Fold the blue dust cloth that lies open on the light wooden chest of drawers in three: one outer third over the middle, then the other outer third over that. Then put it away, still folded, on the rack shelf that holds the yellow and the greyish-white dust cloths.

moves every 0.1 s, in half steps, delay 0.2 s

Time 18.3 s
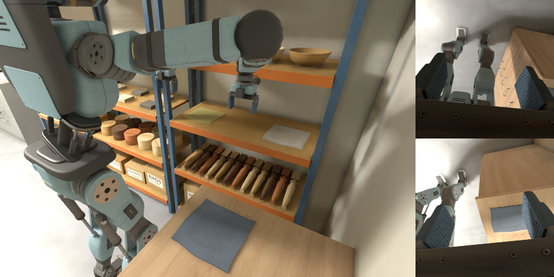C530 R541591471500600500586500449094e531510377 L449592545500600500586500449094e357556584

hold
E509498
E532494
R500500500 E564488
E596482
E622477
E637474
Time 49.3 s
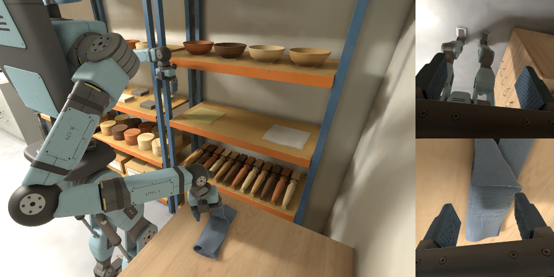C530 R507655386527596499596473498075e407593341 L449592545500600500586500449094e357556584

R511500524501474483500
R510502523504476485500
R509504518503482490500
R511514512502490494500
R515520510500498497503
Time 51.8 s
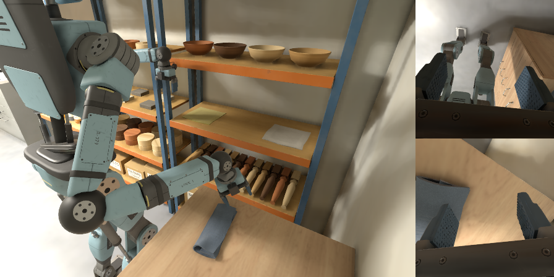C530 R532649401537593507591463517075e433600341 L449592545500600500586500449094e357556584

R481504464500528526500
R479506465499528527494
R479508465500528526500e502508507
R479510465503528525495e498510509
R479512465504526527500e498508509
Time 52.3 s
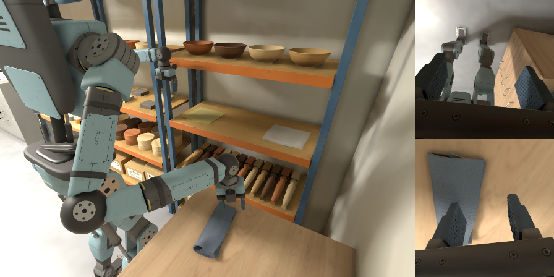C530 R527651391514599499599486493058e434600341 L449592545500600500586500449094e357556584

R479514465505526525495e499506507
R480516468507528523500
R481514469507526523496
R485512475506522521500
R488510480506518515500
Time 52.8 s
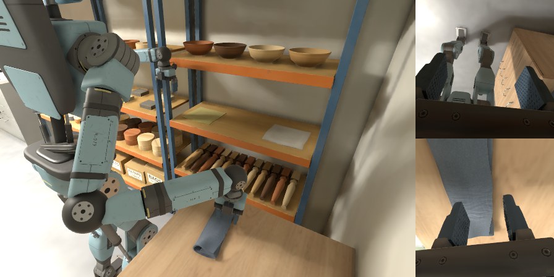C530 R521654381490599504594510467044e432602343 L449592545500600500586500449094e357556584

R493506489504510508500
R498502496
hold
hold
R501520498
R501540498500500497500
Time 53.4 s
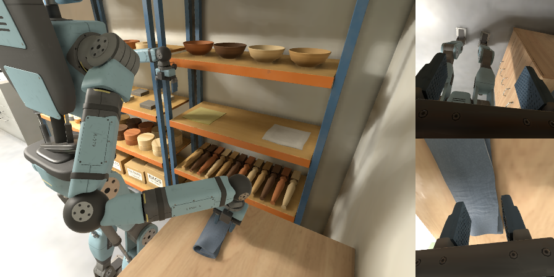C530 R519656377481598509588521457044e432603345 L449592545500600500586500449094e357556584

R500542500
R500536500498500499500
R500526500
R499518502500500500494
R499512502
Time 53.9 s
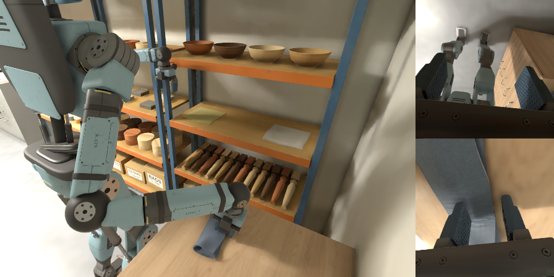C530 R519664377483598508588519457044e432605346 L449592545500600500586500449094e357556584

R496508502500500500488
R493508502
R493510502500500500490
R492510504500500500490
R492510504500500500490
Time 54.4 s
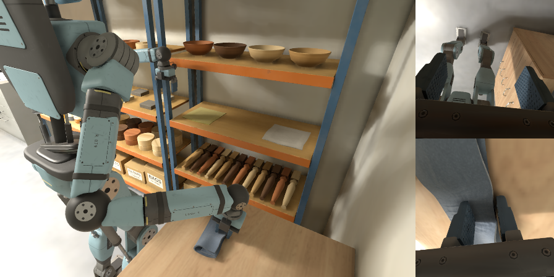C530 R519666378483598508588519457032e432605347 L448592545500600500586500449094e357556584

R490510502
R489512504500500500490
R489510504500500500490
R489512504500500500492
R490510502500500503492
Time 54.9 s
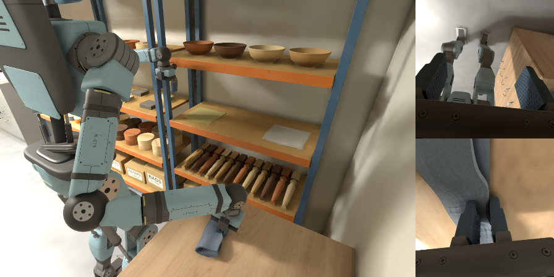C530 R517666378483598508589519458017e430605347 L448592545500600500586500449094e357556584

R490508502502500504492
R493506502502500507500
R494498501502500507500
R490486502502500501500e490500502
R485472506498500496494
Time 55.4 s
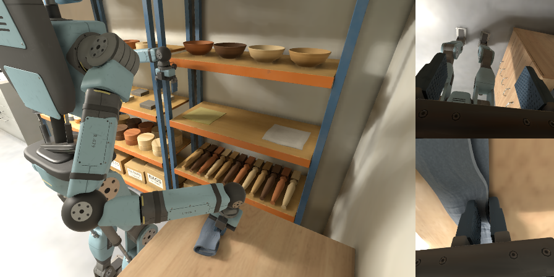C530 R515665379480598509588522458015e430605347 L448592545500600500586500449094e357556584

R477456512495500491495
R471442513494500488500
R471426513493500487500
R474420513493502487500
R484450507496500492500
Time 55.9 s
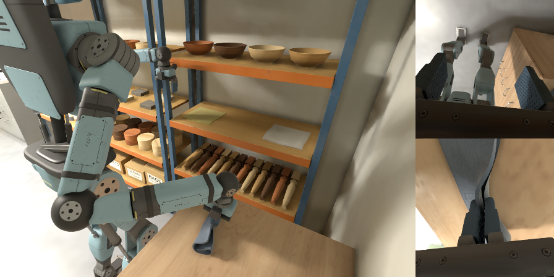C530 R511655381485599507589516458006e423603345 L449592545500600500586500449094e357556584

R496484502500500497490
hold
hold
hold
R497500500498500499500
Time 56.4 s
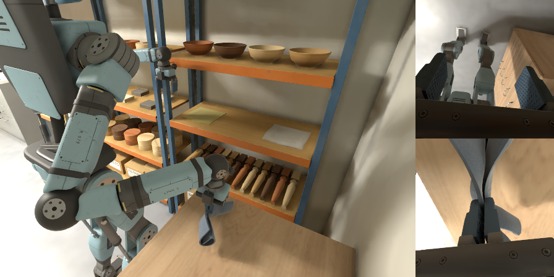C530 R507644383492600504590509457005e418599343 L449592545500600500586500449094e357556584

hold
hold
hold
hold
hold
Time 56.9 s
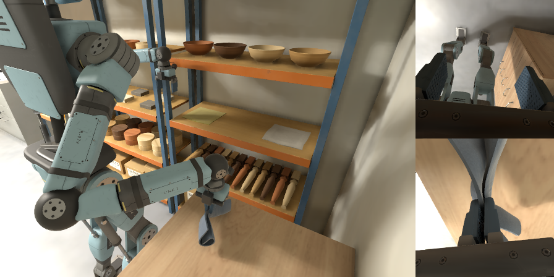C530 R507644383492600504590509457005e418599343 L448592545500600500586500449094e357556584

hold
hold
hold
hold
hold
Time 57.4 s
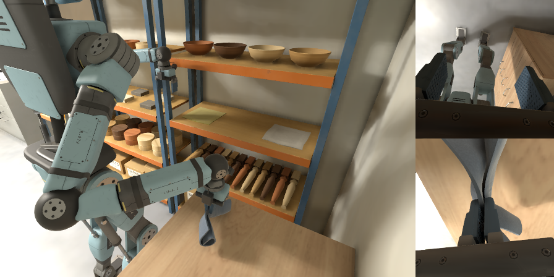C530 R507644383492600504590509457005e418599343 L449592545500600500586500449094e357556584

hold
hold
hold
hold
hold
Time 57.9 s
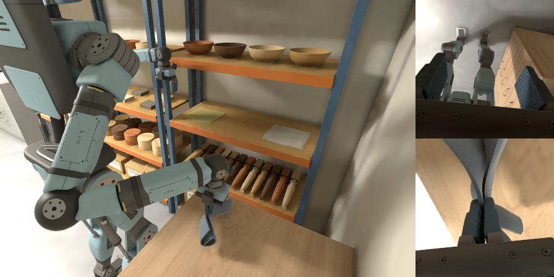C530 R507644383492600504590509457005e418599343 L449592545500600500586500449094e357556584

hold
hold
hold
hold
hold
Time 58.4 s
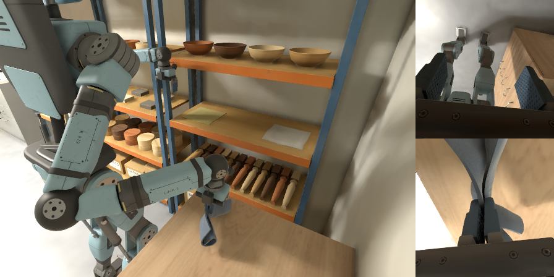C530 R507644383492600504590509457005e418599343 L449592545500600500586500449094e357556584

hold
hold
R518486525e525516510
R537470553e556528517
R548460570500502500500e581526514
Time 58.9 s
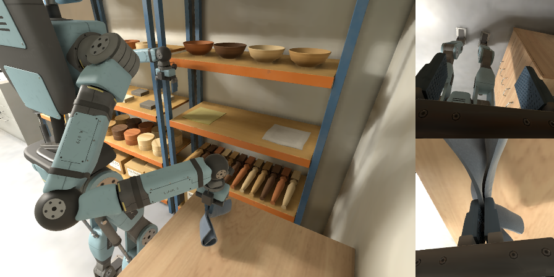C530 R507644383492600504590509457005e418599343 L449592545500600500586500449094e357556584

R555456578e606500490
R558460584500502500500e629470471
R558466584502502501500e638458476
R563478584e630474502
R567490585502502501500e627478518
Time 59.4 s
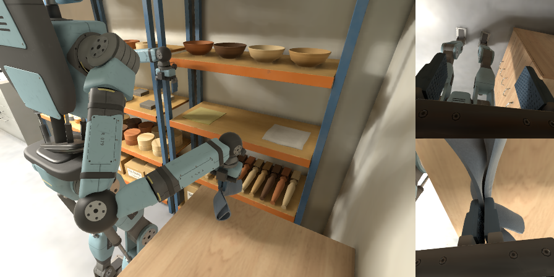C530 R520634402492600503589509456005e443601342 L449592545500600500586500449094e357556584

R569496587e618486532
R568500584
R568500584501502498500
R566500587501504498500
R554500593
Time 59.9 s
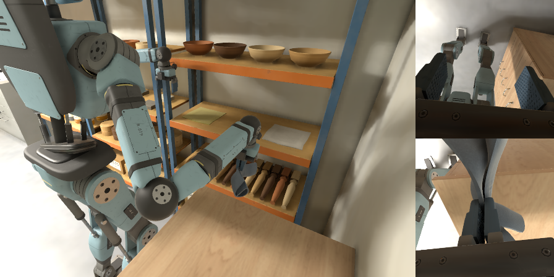C530 R538631426490599504589510455005e477596349 L449592545500600500586500449094e357556584

R534500597502502501500
R501500601
R471500603e536510557
R455500603503502500500e535502552
R452500600502504501500
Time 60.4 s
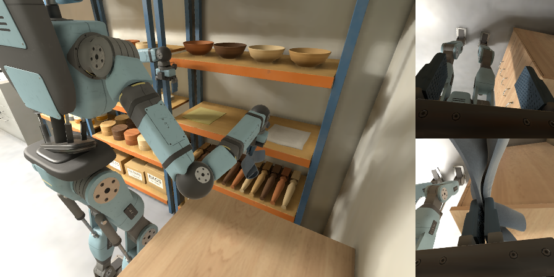C530 R549631451490599504588511453005e497598368 L449592545500600500586500449094e357556584

R452500597
R451500599502502501500
R452500600e516520575
R456500601502502501500e523508576
R468500603e515512587
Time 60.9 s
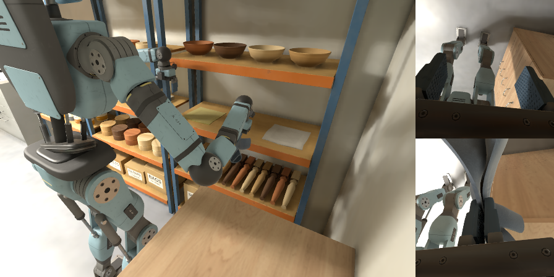C530 R537631479490599505587512452005e503603386 L449592545500600500586500449094e357556584

R478500606502502501500
R486500610
R491500609
R495500607503502500500 L500500500
R497500608
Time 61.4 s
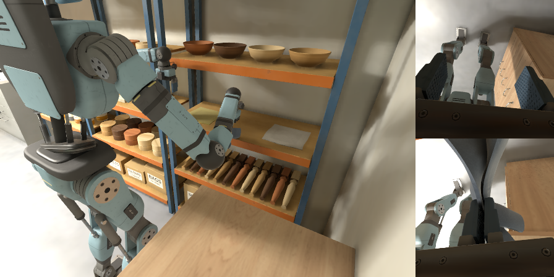C530 R529631508489599506586513451005e507607412 L449592545500600500586500449094e357556584

R497500608
R497500608500502500500
R497500608500504500500
R497500608
R495502607
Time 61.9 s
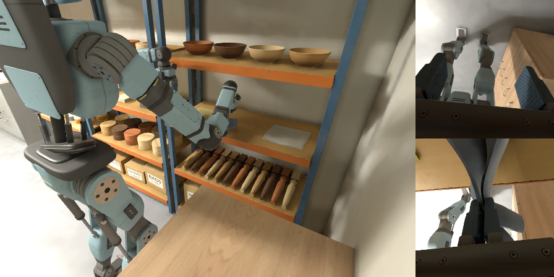C530 R528631539488599506586513450005e505605442 L449592545500600500586500449094e357556584

R498502604
R498500594503502500500
R498504576
R501524540
R509542508
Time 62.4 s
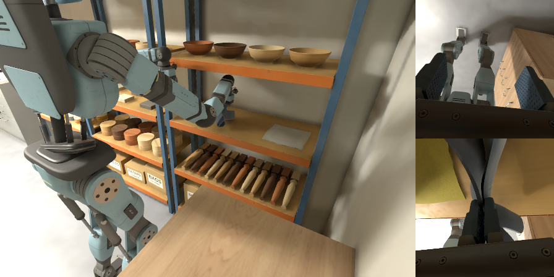C530 R527631568488599506585513449005e500595470 L449592545500600500586500449094e357556584

R523544485
R535536477
R543528473500502503500
R550522471502502504500
R552520468505500507500
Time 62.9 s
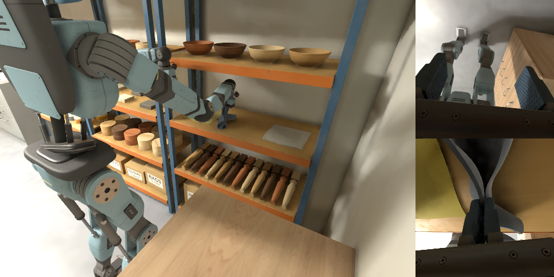C530 R531640570489599507585514449005e499593474 L449592545500600500586500449094e357556584

R552524468507500511500
R550524471507502511500
R545522473505502509500
R543520476504500508500
R539516477505500507500
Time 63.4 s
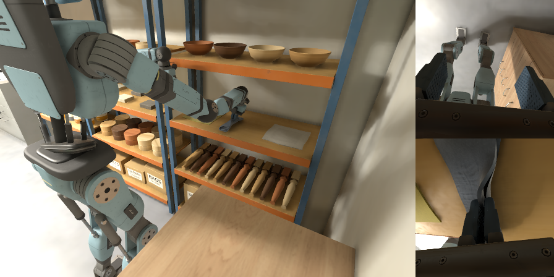C530 R545646562481598511584522450005e503591471 L449592545500600500586500449094e357556584

R524510483
R509508492499500502500
hold
hold
hold
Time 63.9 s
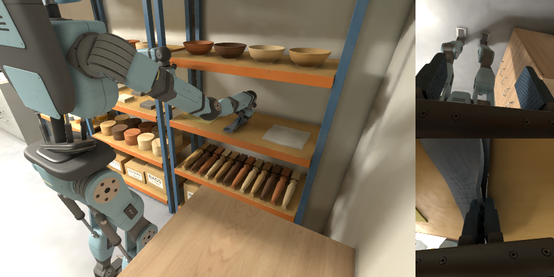C530 R553649557476596515582528451005e506589470 L448592545500600500586500449094e357556584

R512512492500500503500
R523516485502500504500
R519514487500502503500
hold
R503512497497500500500
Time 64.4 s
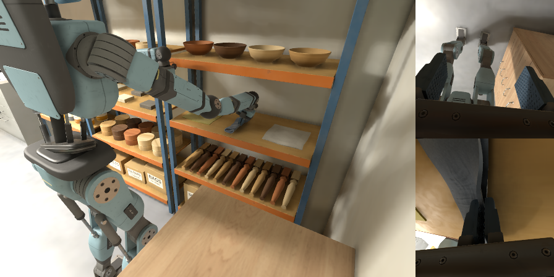C530 R555649556474595517582531452005e507587471 L448592545500600500586500449094e357556584

hold
hold
R500512497497500497517
hold
hold
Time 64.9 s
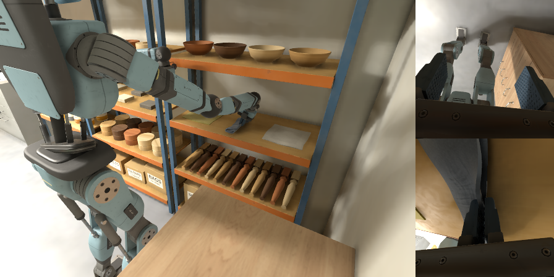C530 R556649556473595517581532452005e507586471 L448592545500600500586500449094e357556584

hold
hold
hold
hold
hold
R503494500498500499504
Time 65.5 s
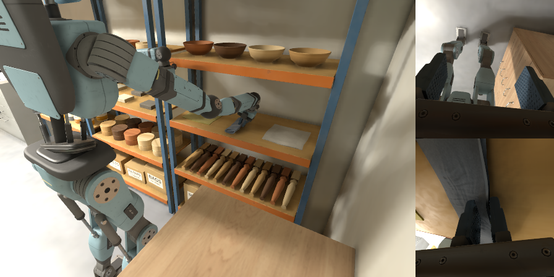C530 R556651555473595517582531452022e507587471 L448592545500600500586500449094e357556584

R516476490
R532458480500500500540
R543444473499500502540
R538434466500500500540
R509446448500500500528
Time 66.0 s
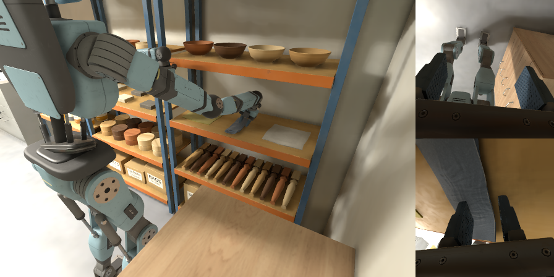C530 R559646553474595516582531451048e509586469 L448592545500600500586500449094e357556584

R478470428
R462488420
R455498419
R456502428
R460502439
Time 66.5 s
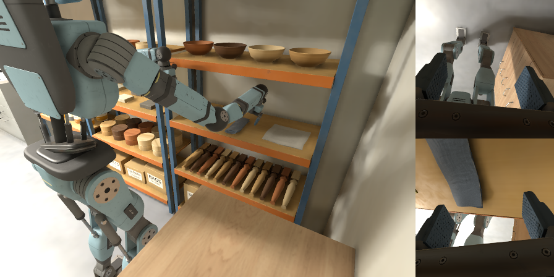C530 R560634538474595516582530451094e513594450 L448592545500600500586500449094e357556584

R468502451
R476502463
R488502480
hold
hold
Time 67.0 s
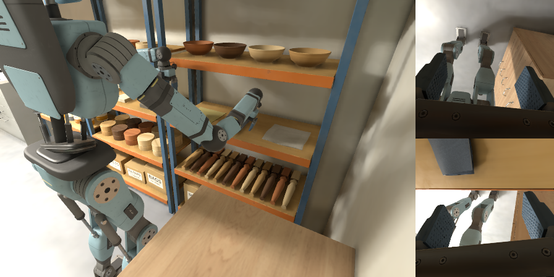C530 R550634522474595516582531451094e510603430 L449592545500600500586500449094e357556584

R499502502
hold
hold
hold
hold
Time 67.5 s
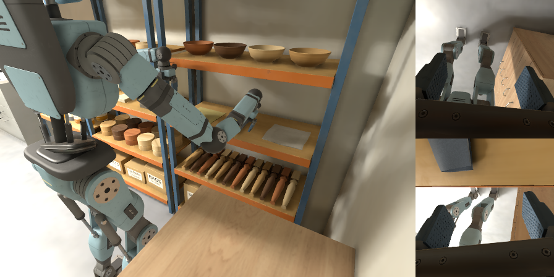C530 R550634521474595516582531451094e510603429 L449592545500600500586500449094e357556584

hold
hold
hold
hold
hold
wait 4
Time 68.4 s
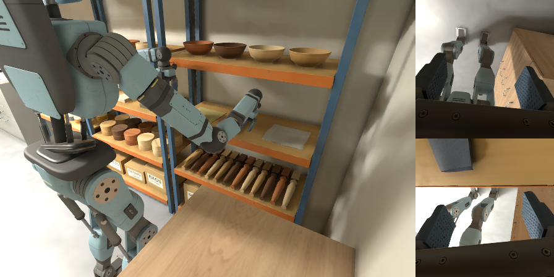C530 R550634521474595516582531451094e510603429 L449592545500600500586500449094e357556584

hold
hold
